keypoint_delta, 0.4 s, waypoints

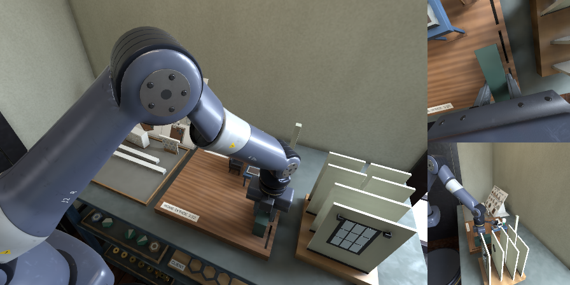R 150 578 363, 0 100 0, 91 1 -40, 34. Base. Camera 660, 1 65 76, 100 -1 0

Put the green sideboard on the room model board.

R499501500487500507516500494 B500500500
